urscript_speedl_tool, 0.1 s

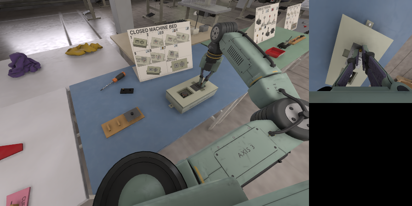R 268 409 486, 0 100 0, 83 0 -55, 8. Base. Head -13 51. Camera 492, 0 77 63, 100 0 0

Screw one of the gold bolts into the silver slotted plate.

speedl(in_tool([0.001, -0.001, 0.011, 0.00, 0.00, 0.00]), a=5)
rq_move(255)
set_base([0.000, 0.000, 0.00])
set_head([0.00, 0.00])
